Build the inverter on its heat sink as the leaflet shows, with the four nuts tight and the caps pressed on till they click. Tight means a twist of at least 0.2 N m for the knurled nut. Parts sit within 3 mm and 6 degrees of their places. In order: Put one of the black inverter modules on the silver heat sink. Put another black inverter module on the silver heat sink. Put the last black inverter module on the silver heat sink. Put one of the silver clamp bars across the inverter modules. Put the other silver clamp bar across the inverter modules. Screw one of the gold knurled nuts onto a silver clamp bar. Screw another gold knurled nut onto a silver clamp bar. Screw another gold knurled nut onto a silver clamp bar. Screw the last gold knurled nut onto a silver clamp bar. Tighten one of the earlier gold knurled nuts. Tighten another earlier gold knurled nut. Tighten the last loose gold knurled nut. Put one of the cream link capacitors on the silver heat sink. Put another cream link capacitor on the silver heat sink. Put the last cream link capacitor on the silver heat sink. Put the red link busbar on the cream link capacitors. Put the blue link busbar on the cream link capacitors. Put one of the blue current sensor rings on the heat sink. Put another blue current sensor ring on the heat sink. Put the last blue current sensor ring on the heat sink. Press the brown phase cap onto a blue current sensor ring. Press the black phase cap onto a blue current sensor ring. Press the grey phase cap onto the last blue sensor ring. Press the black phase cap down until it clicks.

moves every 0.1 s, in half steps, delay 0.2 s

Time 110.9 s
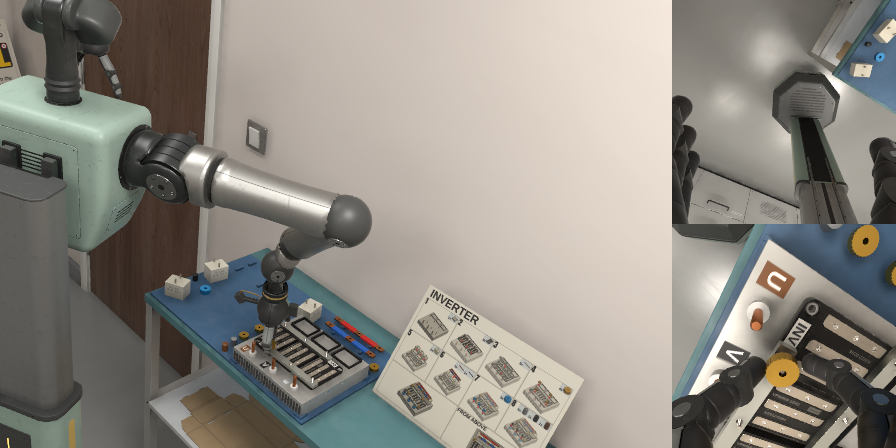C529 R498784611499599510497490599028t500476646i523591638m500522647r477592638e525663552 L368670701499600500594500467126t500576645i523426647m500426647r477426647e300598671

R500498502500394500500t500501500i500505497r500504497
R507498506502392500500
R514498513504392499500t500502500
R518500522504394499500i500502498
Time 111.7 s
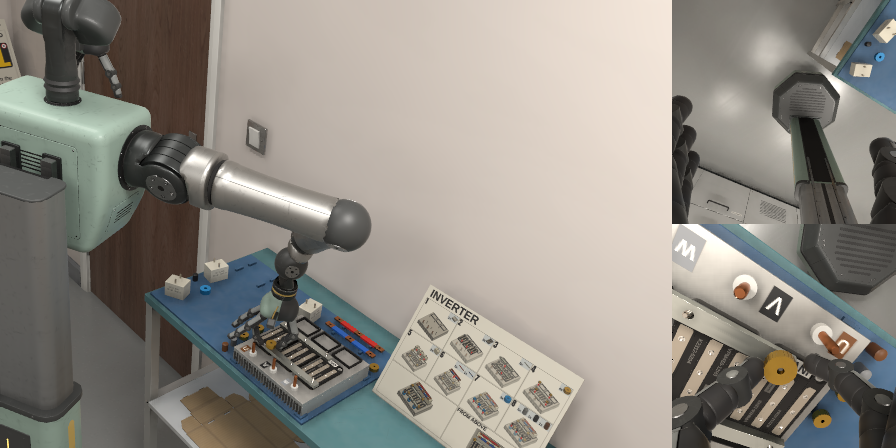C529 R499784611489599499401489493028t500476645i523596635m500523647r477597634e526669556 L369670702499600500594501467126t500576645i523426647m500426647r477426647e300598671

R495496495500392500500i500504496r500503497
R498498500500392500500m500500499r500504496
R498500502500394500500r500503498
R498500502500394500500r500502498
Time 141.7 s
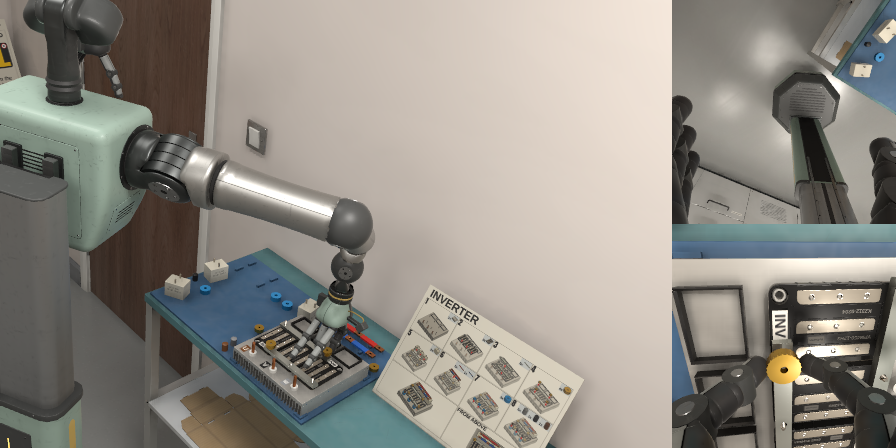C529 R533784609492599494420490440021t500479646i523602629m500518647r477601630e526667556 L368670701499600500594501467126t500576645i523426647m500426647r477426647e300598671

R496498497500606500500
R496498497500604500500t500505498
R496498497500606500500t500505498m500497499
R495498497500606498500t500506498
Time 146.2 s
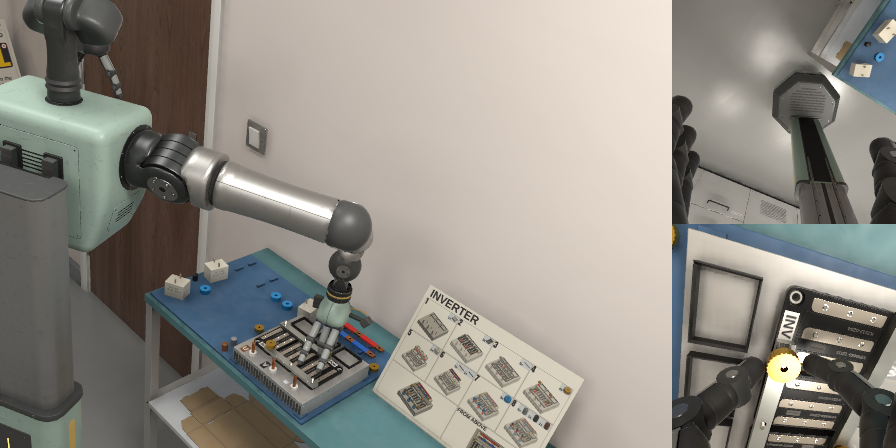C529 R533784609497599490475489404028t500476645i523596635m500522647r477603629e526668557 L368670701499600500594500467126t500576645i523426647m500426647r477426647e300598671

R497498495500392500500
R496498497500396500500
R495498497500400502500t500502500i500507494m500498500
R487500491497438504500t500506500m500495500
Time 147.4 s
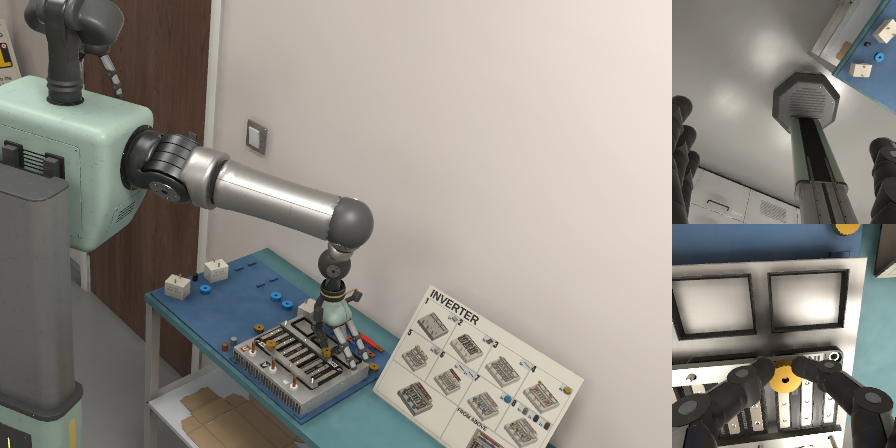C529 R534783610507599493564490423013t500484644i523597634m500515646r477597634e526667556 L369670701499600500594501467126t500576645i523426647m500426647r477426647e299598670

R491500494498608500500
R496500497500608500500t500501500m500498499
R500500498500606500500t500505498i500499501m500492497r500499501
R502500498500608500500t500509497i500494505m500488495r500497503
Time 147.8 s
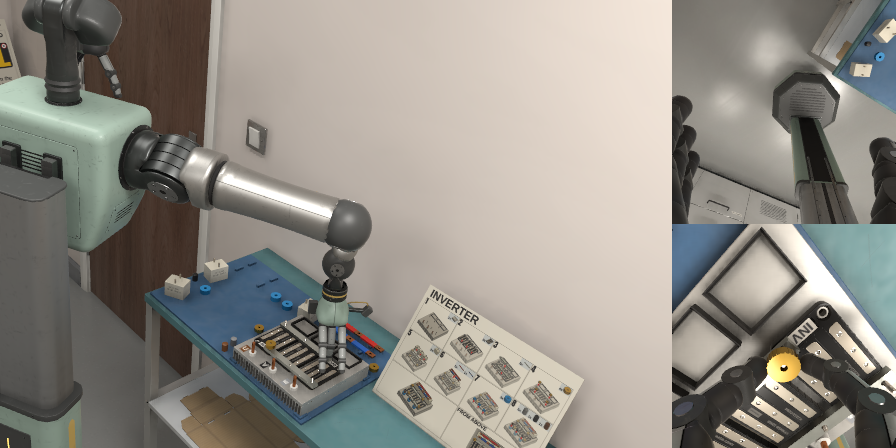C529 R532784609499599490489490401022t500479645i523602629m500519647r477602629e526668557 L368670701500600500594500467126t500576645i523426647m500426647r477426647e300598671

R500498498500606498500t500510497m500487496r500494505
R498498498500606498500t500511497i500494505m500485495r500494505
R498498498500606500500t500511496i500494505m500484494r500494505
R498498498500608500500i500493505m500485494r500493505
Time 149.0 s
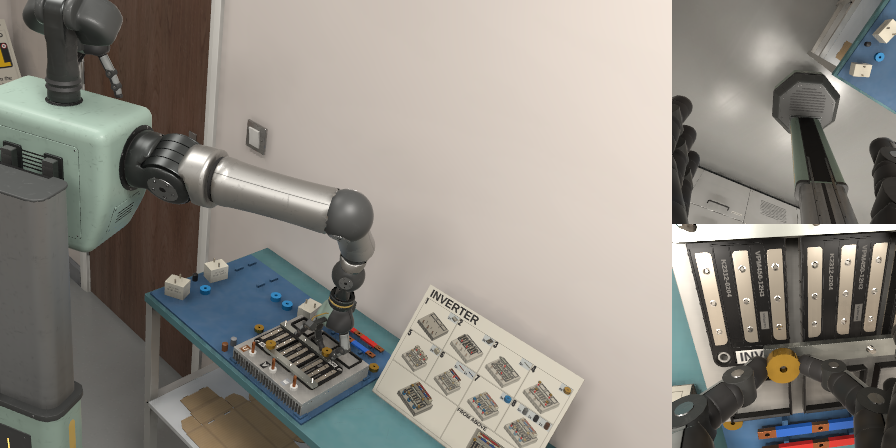C529 R533784609494599508444490582019t500480645i523581644m500517646r477582642e525659551 L368670701499600500594500467126t500576645i523426647m500426647r477426647e300598671

R494498501502606498500r500496502
R494498501502606498500
R496498501500606500500
R495498503500606500500
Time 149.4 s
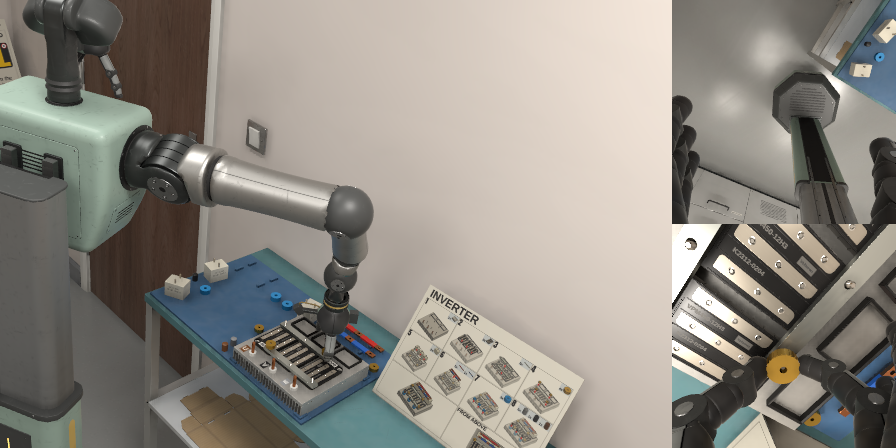C529 R533784609503599510522489597019t500480645i523580645m500517646r477578645e524657550 L368670701499600500594500467126t500576645i523426647m500426647r477426647e300598671

R495498503500606498500
R495498503500608498500
R497498504500600498500t500508497i500499500m500489496
R497498504500562498500m500490496
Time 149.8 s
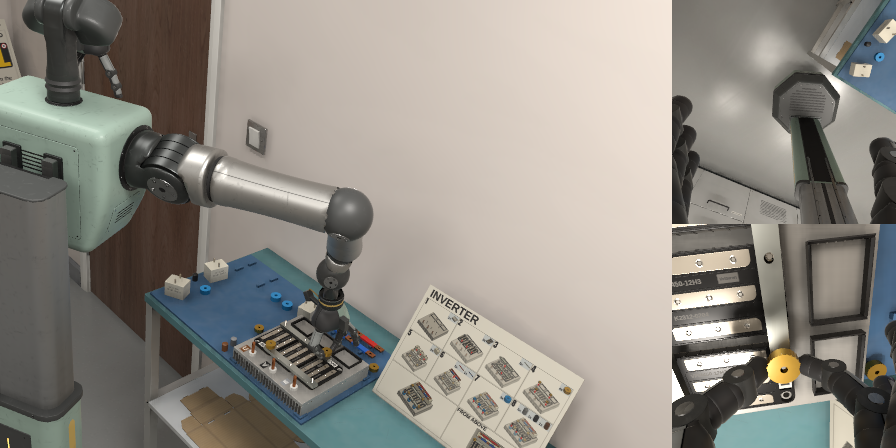C529 R533784608509599505585490551019t500481645i523580645m500517646r477577645e525660551 L368670701499600500594500467126t500576645i523426647m500426647r477426647e300598671

Ri500499500
Ri500499500
R499498504502500500500t500509497m500487495
Rt500510497m500485495
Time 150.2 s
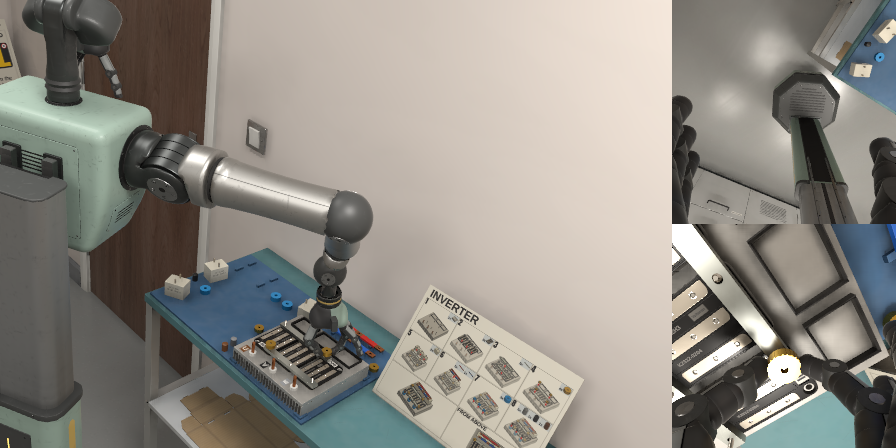C529 R533784608510599502596490526019t500481645i523578645m500518646r477577645e525661552 L368670701499600500594500467126t500576645i523426647m500426647r477426647e300598671

hold
Rt500508497m500488496
Rt500503499m500496499
R497496504500490498500t500499500m500501500
R498496502500452500500
R498496502500414500500t500499500m500501500
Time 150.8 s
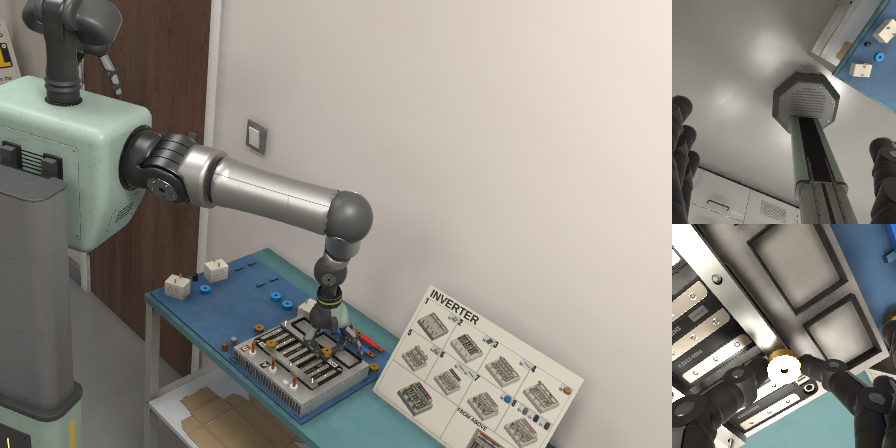C529 R533784609510599503596490526020t500480645i523577645m500518646r477577645e525661552 L368670701499600500594500467126t500576645i523426647m500426647r477426647e300598671

R498496500500396500500t500499500
R499498496500394500500t500498500m500502500
R500498498502394500500
R500498498500396502500
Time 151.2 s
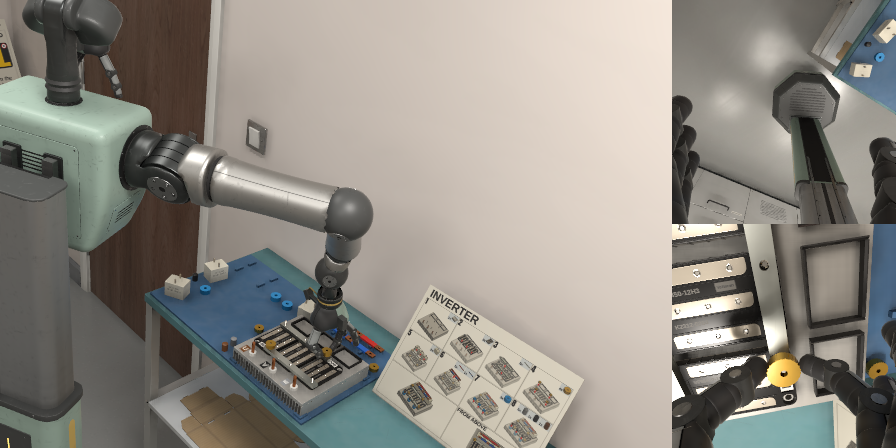C529 R532784609506599508561490579023t500478645i523577645m500519647r477577645e524658550 L368670701499600500594500467126t500576645i523426647m500426647r477426647e300598671

R500498498500394502500
R498498500500394500500i500510495r500510495
R498498500500392500500i500511494r500512494
R498498500500394502500i500513493m500501500r500513493
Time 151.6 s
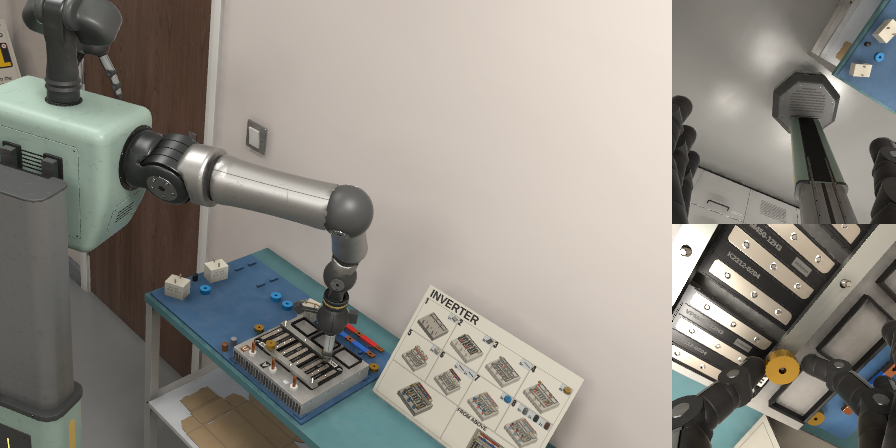C529 R533784609498599510486490598026t500477645i523578645m500521647r477578645e524658551 L368670701499600500594500467126t500576645i523426647m500426647r477426647e300598671

R498498500500394500500i500511493r500512492
R498498500500394500500i500508495
R498498500500394502500i500505496
R498498500500394502500i500504497r500503498
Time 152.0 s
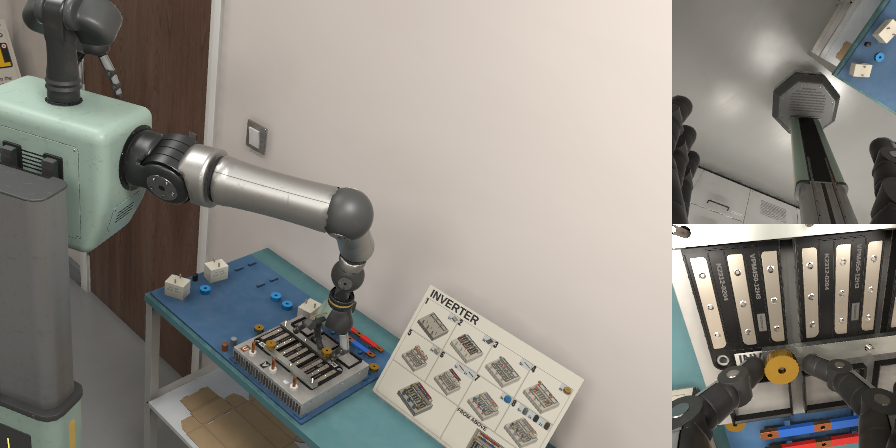C529 R533784609492599506418490557027t500477645i523593637m500522647r477593636e525661552 L368670701499600500594500467126t500576645i523426647m500426647r477426647e300598671

R498498500500394500500i500503498r500502498
R496498499500394500500i500504497r500504497
R496498499500394500500i500503497
R496498499500392500500i500503497r500504497
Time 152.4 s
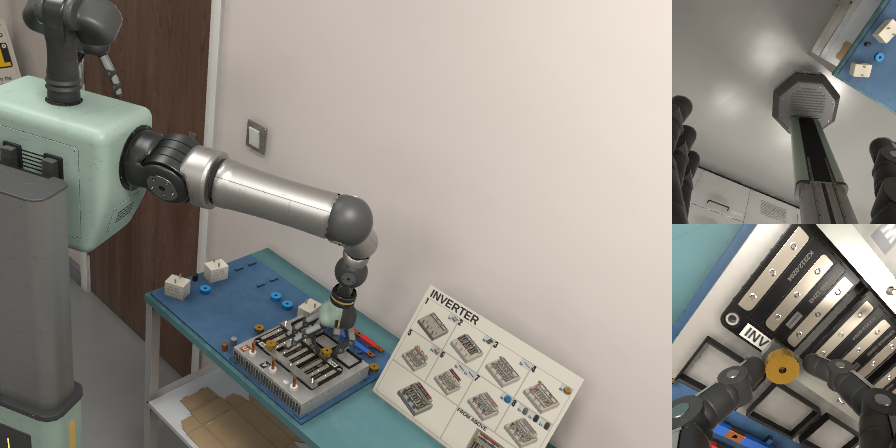C529 R533784609489599498403489480027t500477645i523598633m500522647r477597633e525666555 L368670701499600500594500467126t500576645i523426647m500426647r477426647e300598671

R496498499500392500500i500503498
R498498500500396500500
R498498500500396500500
R496498499500394502500
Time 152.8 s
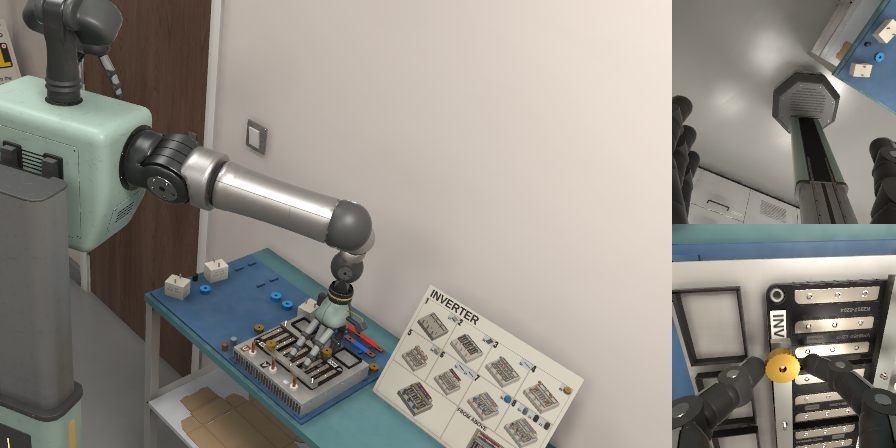C529 R533784609495599491447489416027t500477645i523602629m500522647r477602630e526669557 L368670701499600500594500467126t500576645i523426647m500426647r477426647e300598671

R496498499500394502500
R496498499500394500500
R496496497500396500500
R493498494500402502500t500503500i500500499m500498500
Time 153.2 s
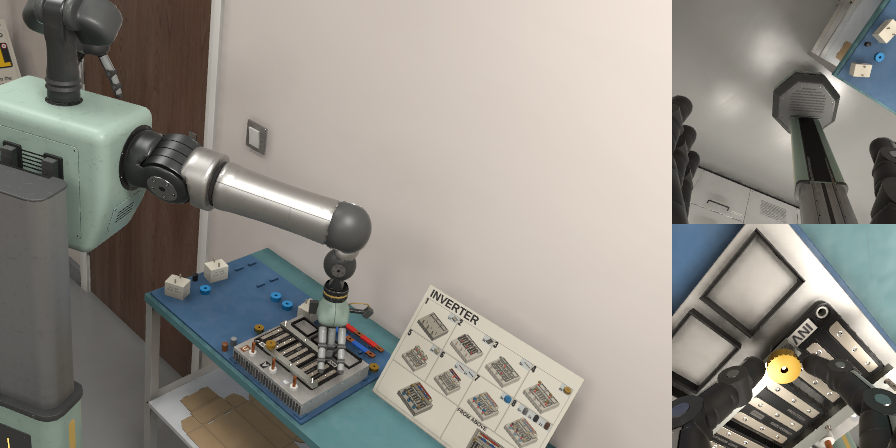C529 R533784609502599490526489404027t500477645i523602630m500522647r477602630e526669557 L368670701499600500594500467126t500576645i523426647m500426647r477426647e300598671

R487500491500438502500t500506500m500495500
R483498484498476502500t500508498i500499500m500490497r500499501
Rt500517494i500499501m500477491r500496504
R484500478495506503500t500525489i500497502m500468483r500494505
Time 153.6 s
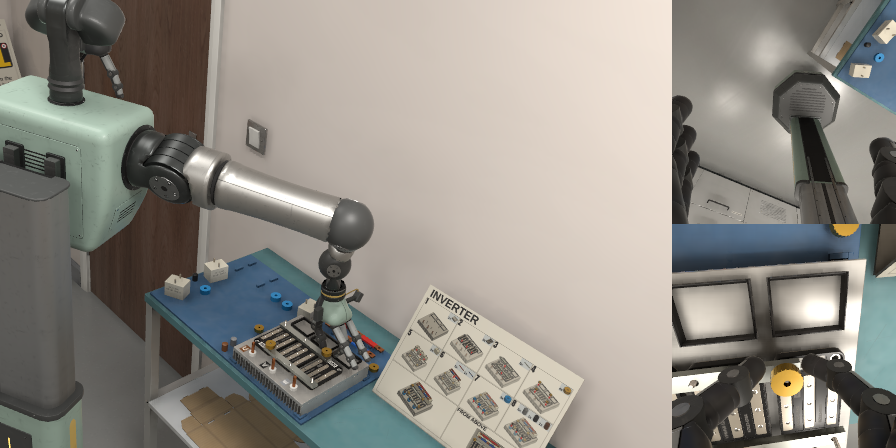C529 R535784612509599494572490432023t500478646i523599632m500519647r477602630e526667556 L369670702499600500594501467126t500576645i523426647m500426647r477426647e299598670

R484500478497544504500t500520491i500495504m500476488r500493506
R484500487499584504500t500497501i500504497m500505502r500504496
R482500486497604504500t500495502r500505496
R482498490497606504500t500495502i500506495m500505502
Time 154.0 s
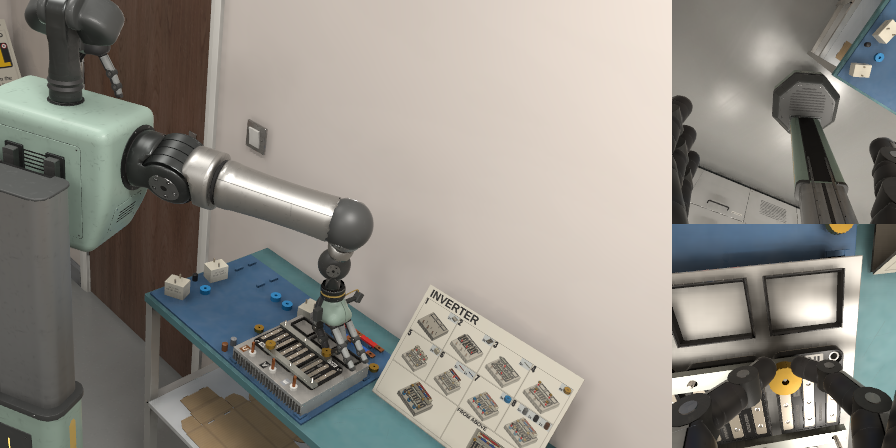C529 R535784610507599493555490417010t500485643i523593637m500513645r477595636e526668556 L369670701499600500594501467126t500576645i523426647m500426647r477426647e299598670

R487498493500610500500i500504497m500501501r500504496
R495500497500608500500t500503499i500504496m500496499r500504497
R500500498500606500500t500507498i500502498m500490497r500501499
R502500498498606500500t500503499i500503497m500498499r500504497
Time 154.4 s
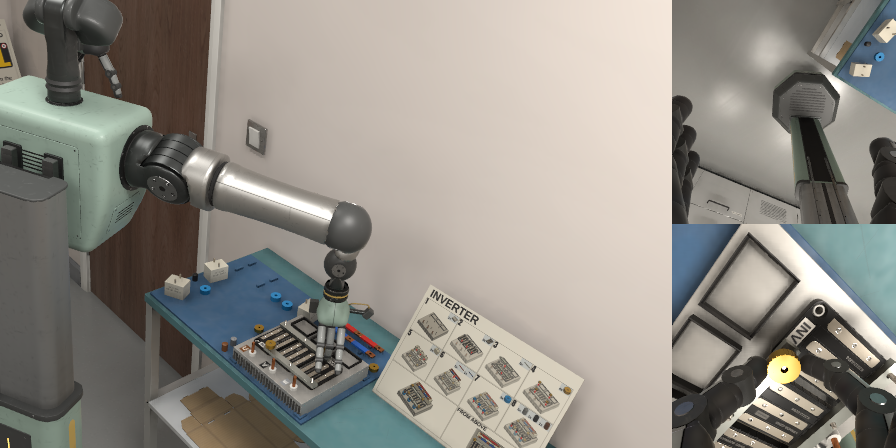C529 R532784609498600490479490403023t500479646i523599632m500519647r477599632e526669556 L368670701500600500594500467126t500576645i523426647m500426647r477426647e300598671

R503500496498606500500r500502498
R501498494500608498500t500503500
R499498494500606498500r500501499
R497498493500606500500t500503499r500503497
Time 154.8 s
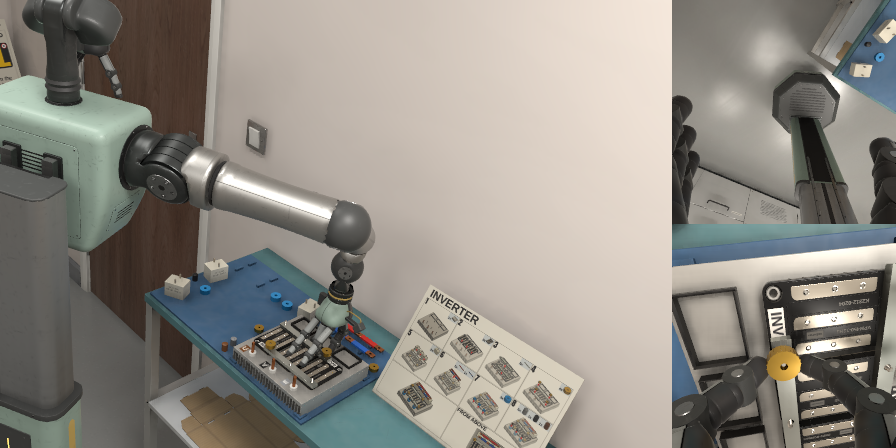C529 R533784609491599494415489449021t500480645i523602629m500518647r477601630e525667555 L368670701499600500594501467126t500576645i523426647m500426647r477426647e300598671

R496498497500606500500m500497500
R496498497500606498500t500504499
R496498497500608498500
R495498497500608500500t500505499m500496499
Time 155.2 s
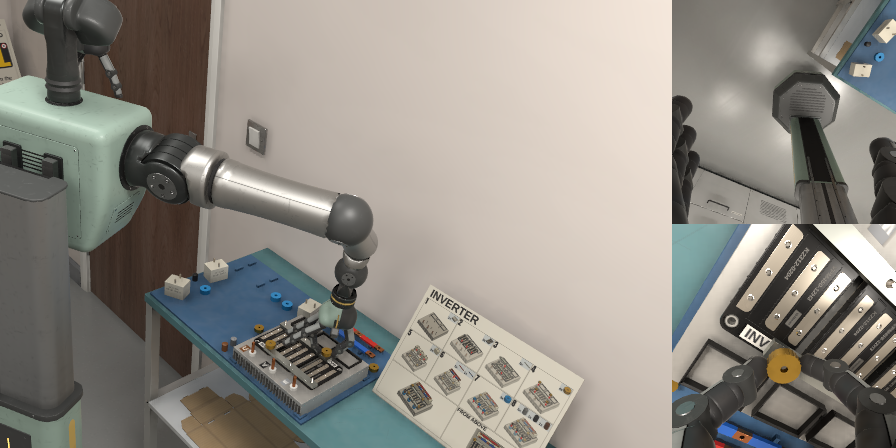C529 R533784609490599503404489526021t500480645i523602629m500518647r477601631e525662553 L368670701499600500594500467126t500576645i523426647m500426647r477426647e300598671

R495498497500608500500e498488487
R494498499500604498500t500505498
R494496501500604498500m500495498
R494498501502606498500
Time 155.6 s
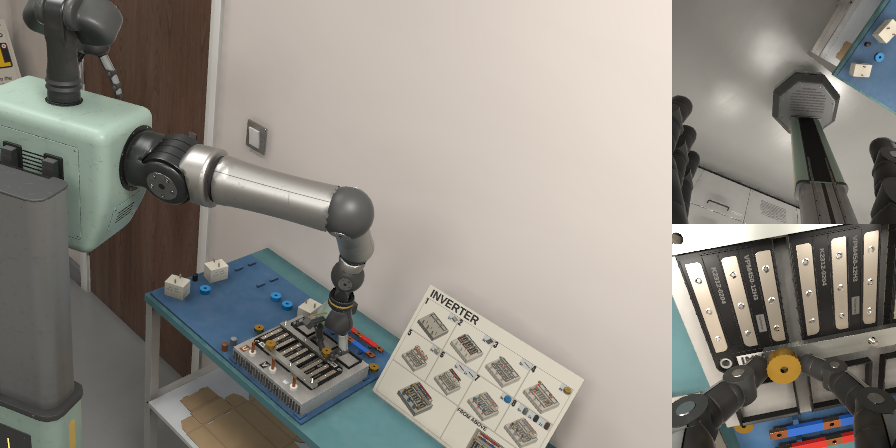C529 R533784609495600509454490588020t500480646i523603629m500518647r477601631e524658551 L368670701499600500594500467126t500576645i523426647m500426647r477426647e300599670

R494498501502608498500t500506498
R494498501500606500500
R495498503500606500500m500495498
R495496503500604498500t500506498m500494498
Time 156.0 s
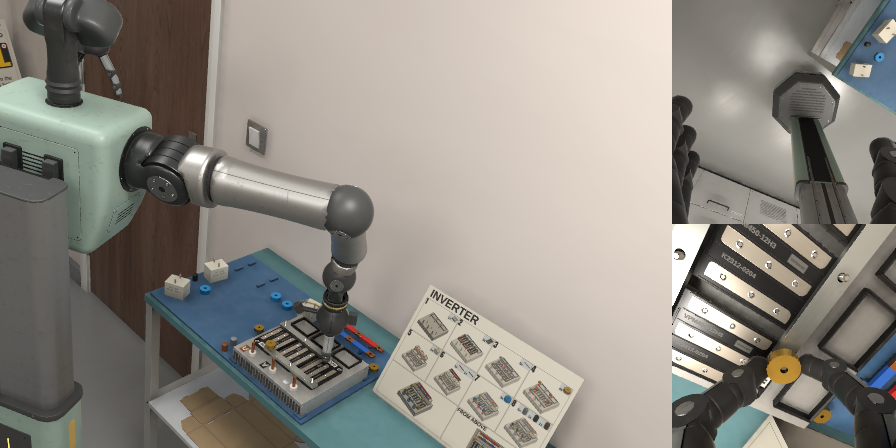C529 R533784608503599510532490594020t500480645i523603629m500518647r477601631e524658550 L368670701499600500594500467126t500576645i523426647m500426647r477426647e300598670

R495496503500606498500
R497498504500600498500
R497498504500560498500t500506498m500493498
R497496504500522498500
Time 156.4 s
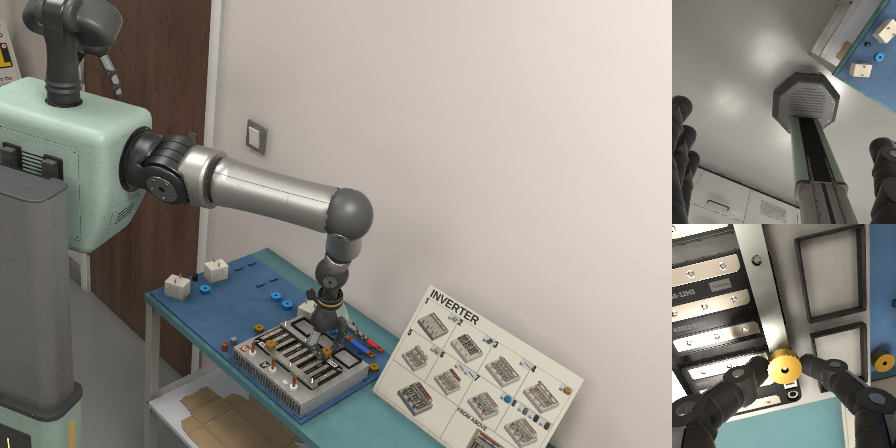C529 R533784608509600504590490543020t500481645i523603629m500518647r477601631e525661552 L368670701499600500594500467126t500576645i523426647m500426647r477426647e300598670

Rt500507498
Rm500492498
hold
hold
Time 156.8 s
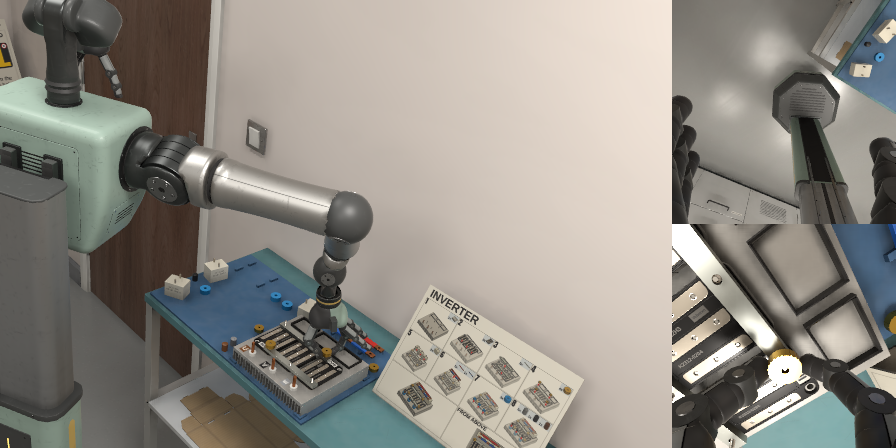C529 R532784608510599502596490525020t500481645i523603629m500519647r477601631e525661552 L368670701499600500594500467126t500576645i523426647m500426647r477426647e300598670

hold
Rm500491497
hold
Rm500490497
Rt500505498m500492497
Rt500501498m500496497
Rt500499498m500497497
Rt500499498m500498497
Rt500499499m500499499
Rt500499499m500500499
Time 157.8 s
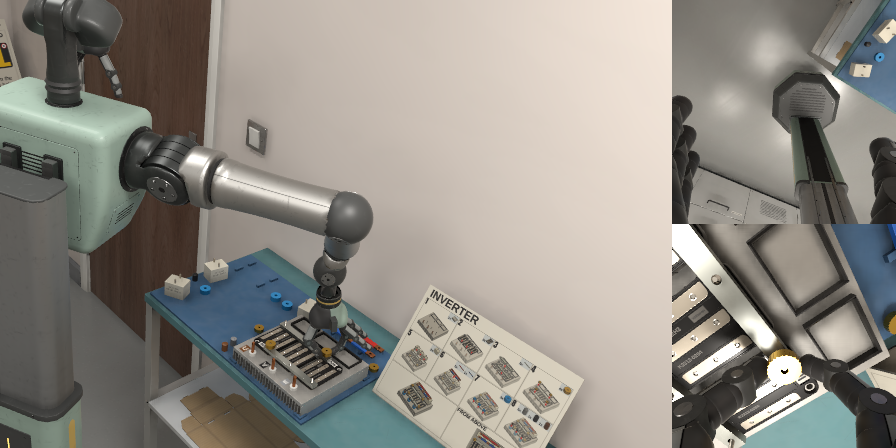C529 R533784609510599502596490526021t500479644i523603629m500518645r477601631e525662552 L368670701499600500594500467126t500576645i523426647m500426647r477426647e300598670

Rt500499500m500501500
R498498498t500499500
R498498498t500498501m500502501
R498492498m500503501
R498486500500498500500m500503501
R493476503500492500500t500499501m500502501
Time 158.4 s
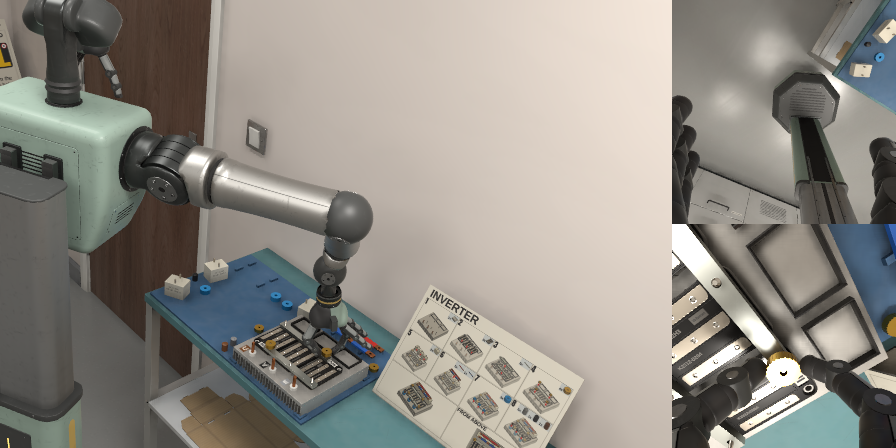C529 R533784609510599502596490526025t500477644i523603629m500520645r477601631e525661552 L368670701499600500594500467126t500576645i523426647m500426647r477426647e300598670

R487468505500482500500t500497501m500503501
R479468514500462500500
R469472524502442500500
R459482532502424500500
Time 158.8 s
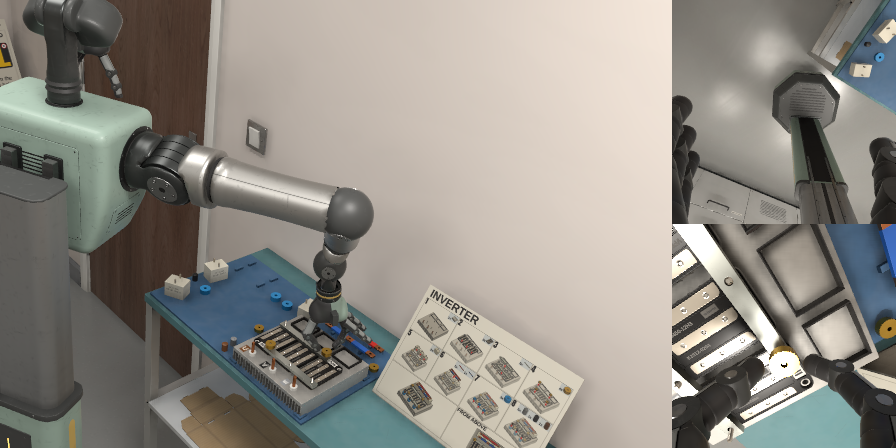C529 R531779610510599503593490536030t500475645i523603629m500523646r477601631e524658551 L368670701499600500594500467126t500576645i523426647m500426647r477426647e300598670

R452490537500410500500m500501500
R449494539500406502500
R449494539500404502500
R451494539500406500500
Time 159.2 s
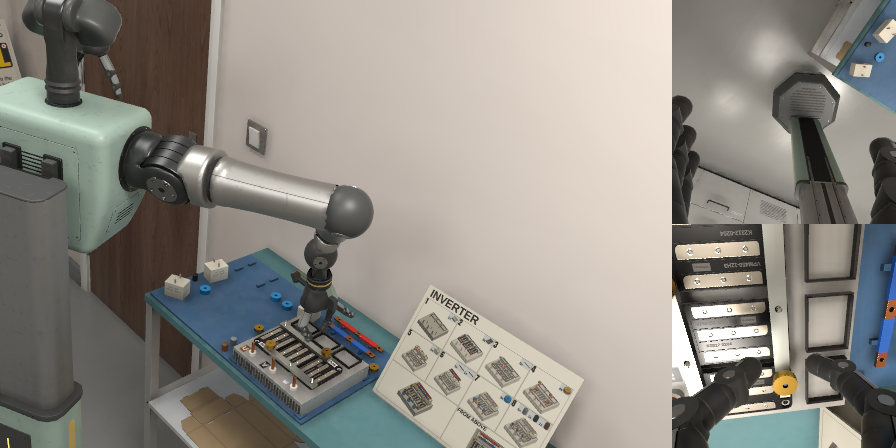C529 R522776618506599509555489583032t500474645i523603629m500524647r477601631e525660552 L368670701499600500594500467126t500576645i523426647m500426647r477426647e300598670

R449494539500406500500
R449496541500406500500
R451502539500406500500e505544538
R451504539500406500500
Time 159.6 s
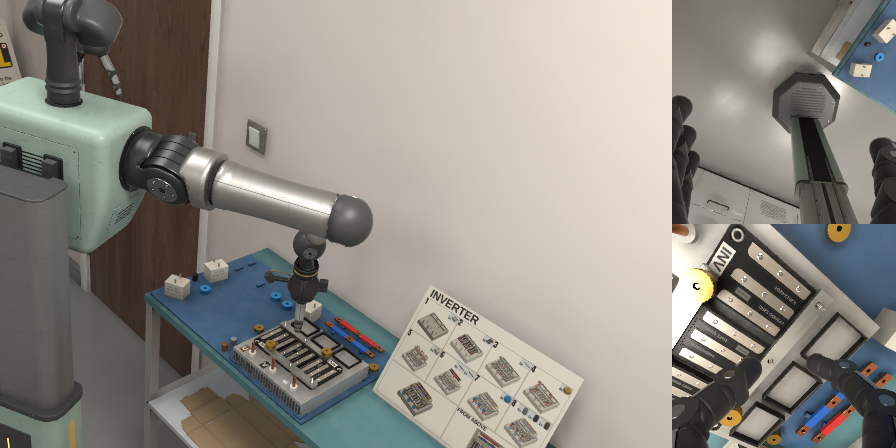C529 R511775627499599510487489599033t500474645i523603629m500525647r477601631e526668557 L368670701499600500594500467126t500576645i523426647m500426647r477426647e300598670

R451504541500406500500
R449508541500406502500
R451508541500408502500
R452510537500412500500
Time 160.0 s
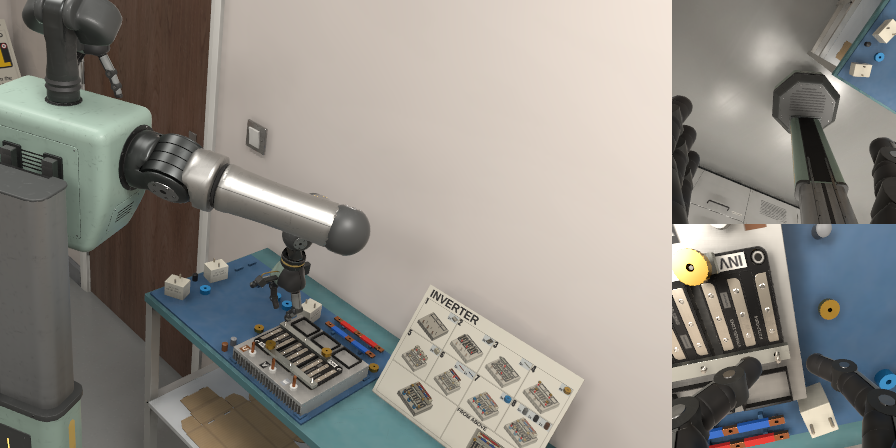C529 R500776636492599507425489565033t500474645i523603629m500525647r477601631e526679567 L368670701499600500594500467126t500576645i523426647m500426647r477426647e300598671

R457514532500422500500e492538562
R467528524500440500500e493526556
R479540514500460498500
R489546506500480498500
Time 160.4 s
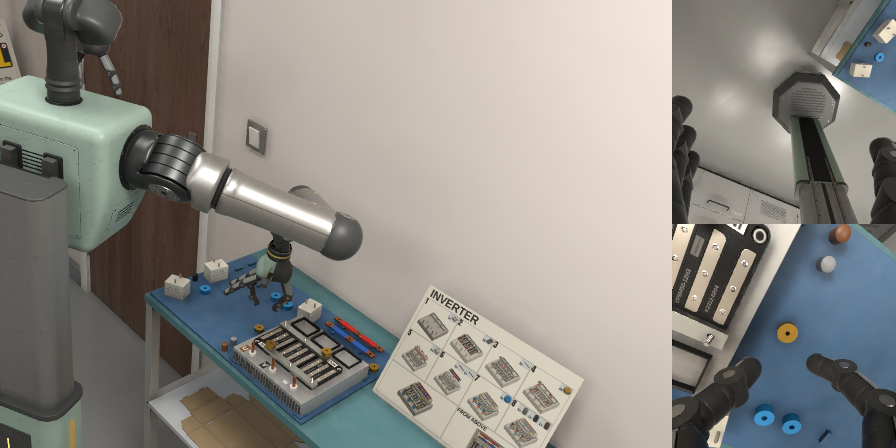C529 R491779644489599501401489507033t500474645i523603629m500525647r477601631e524687580 L368670701499600500594500467126t500576645i523426647m500426647r477426647e300598671

R496548499500494500500
R498538498
R498524498
R498510498
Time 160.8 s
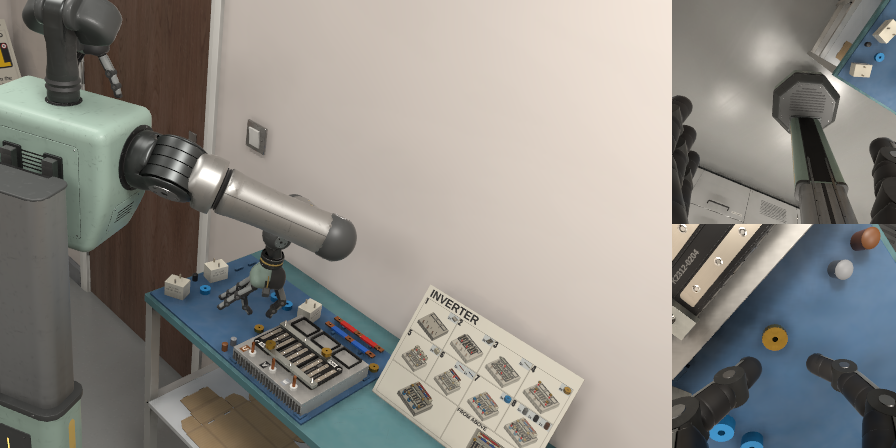C529 R489790645489599499401489494033t500474645i523603629m500525647r477601631e522692583 L368670701499600500594500467126t500576645i523426647m500426647r477426647e300598670

hold
hold
hold
R498504498502488500500
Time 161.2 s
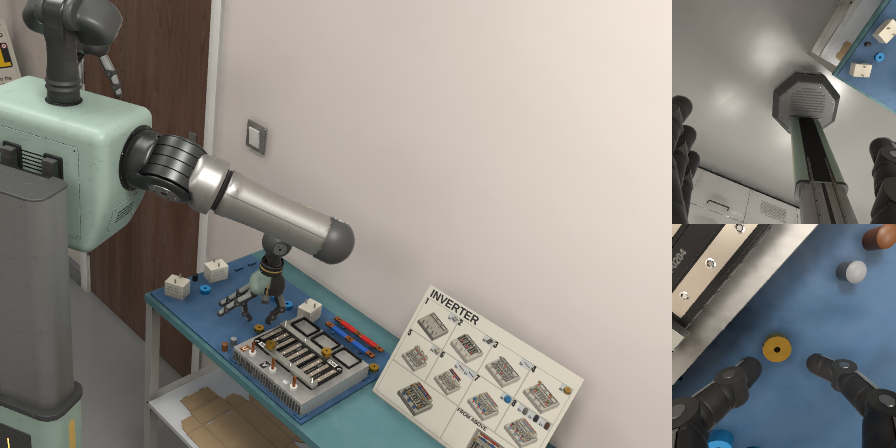C529 R489792645490599499401489494033t500474645i523603629m500525647r477601631e522693583 L368670701499600500594500467126t500576645i523426647m500426647r477426647e300598670

R501510496502476500500
R501518494500474500500
R501524496500476500500
R499524496500484500500
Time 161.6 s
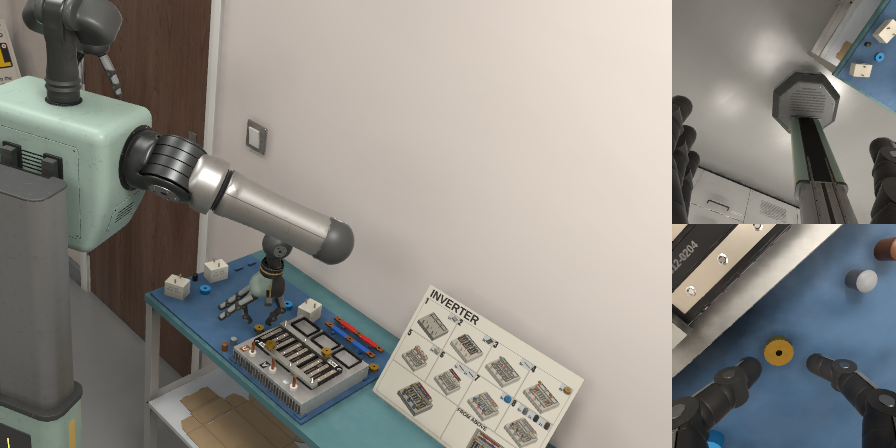C529 R489795645489599498403489480033t500474645i523603629m500525647r477601631e522694583 L368670701499600500594500467126t500576645i523426647m500426647r477426647e300598670

R498518498
hold
R498500498
hold
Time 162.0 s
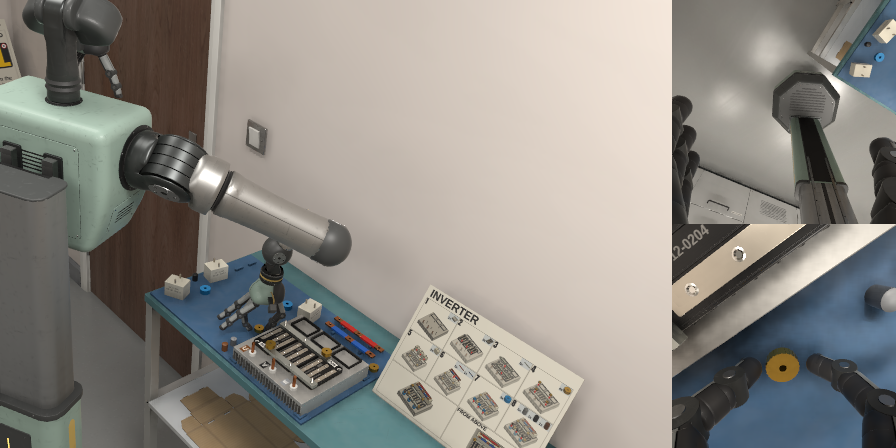C529 R490799645490599497404489474033t500474645i523603629m500525647r477601631e521695584 L368670701499600500594500467126t500576645i523426647m500426647r477426647e300598670

R498500498t500504500m500496500r500502498
Rt500505500m500493500
Rt500505500m500495500
Rt500505500m500495500r500502498
Rt500505500m500495500
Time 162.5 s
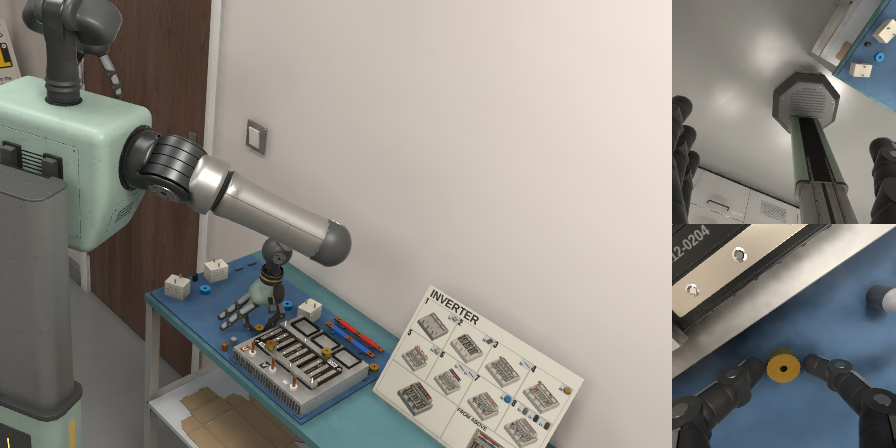C529 R490799644490599498404489474024t500478645i523603629m500520647r477601631e521695584 L368670701499600500594500467126t500576645i523426647m500426647r477426647e300598670

Rt500501500m500498500
Rt500510496i500497503m500485494r500501499
Rt500519491i500494505m500471485r500498502
Rt500525488i500494505m500464479r500495504
Ri500494505r500493505
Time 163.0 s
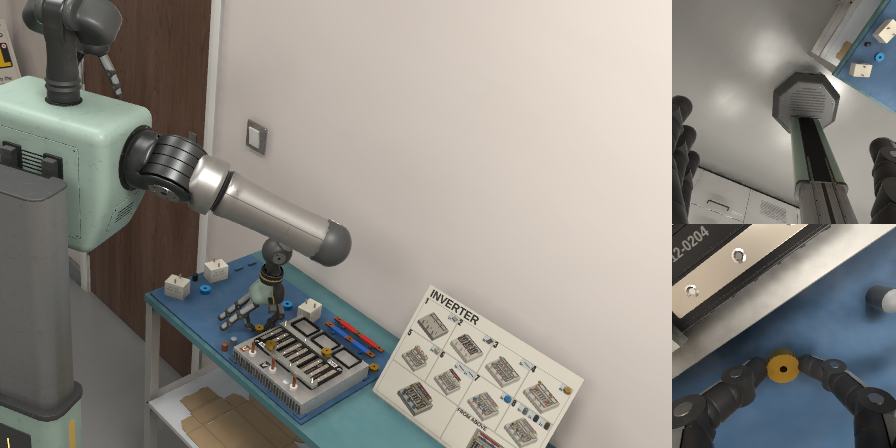C529 R490799644490599497404489474019t500480644i523600631m500517646r477599633e521696584 L368670701499600500594500467126t500576645i523426647m500426647r477426647e300598670

Rt500524489i500494505m500464480r500493505
Ri500493505r500493505
R498496500i500493505r500493504
R498492500
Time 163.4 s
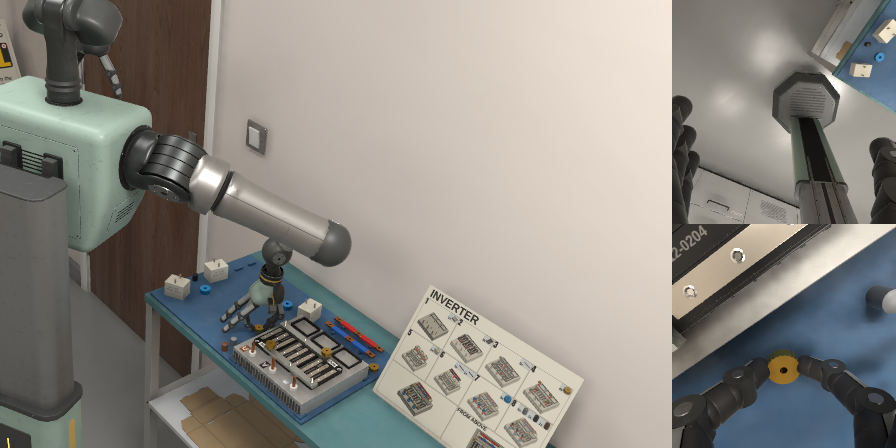C529 R490799644490599497404489474017t500481644i523593637m500516646r477591638e521696584 L368670701499600500594500467126t500576645i523426647m500426647r477426647e300598670

R498480500i500494503r500496502
R498466498i500496502r500495503
R498462498i500496502r500494503
R498464498i500495502
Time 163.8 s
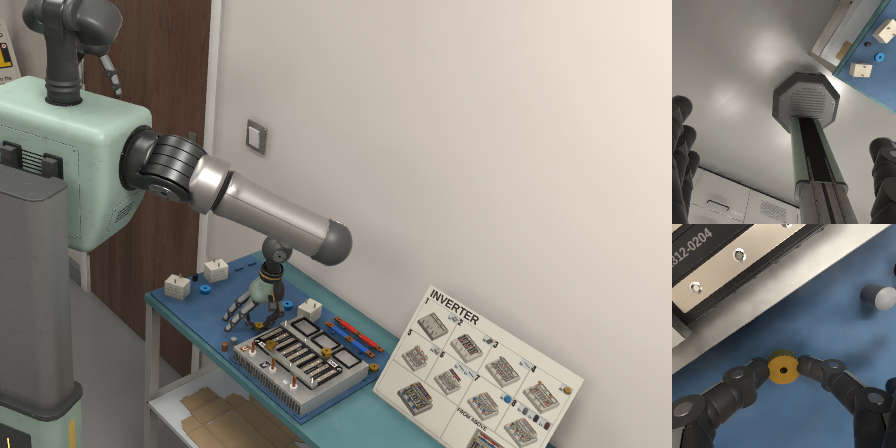C529 R490795644490599498404489474017t500481644i523585642m500516646r477584642e522694584 L368670701499600500594500467126t500576645i523426647m500426647r477426647e300598670

R498474500
Ri500495502r500497501
R500496500
hold
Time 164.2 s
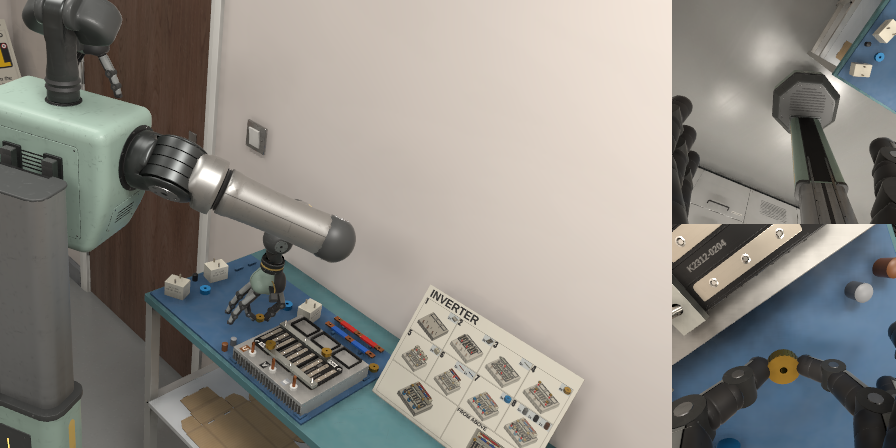C529 R490790644490599497404489474017t500481644i523580644m500516646r477579645e523692583 L368670701499600500594500467126t500576645i523426647m500426647r477426647e300598670

hold
hold
R498486500
R498474498
R502460490500492500500
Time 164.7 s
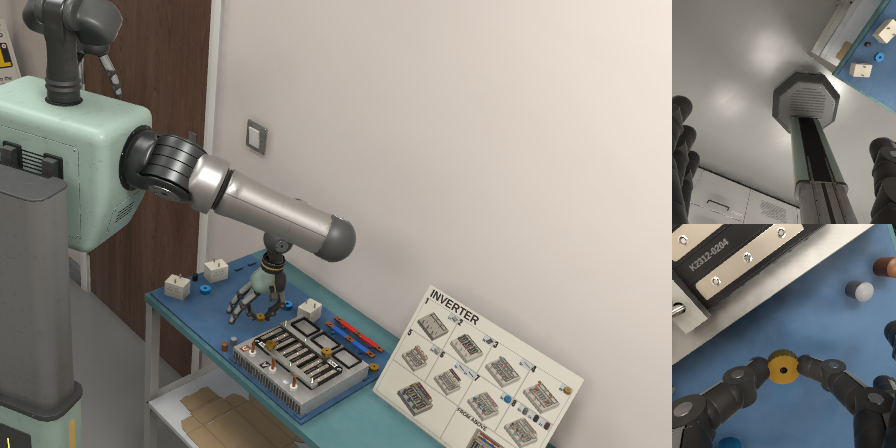C529 R490790644490599497404489474017t500481644i523579644m500516646r477577645e523691583 L368670701499600500594500467126t500576645i523426647m500426647r477426647e300598670

R508450481500480500500
R518454463500460500500
R529462447500442500500
R537476430500426502500
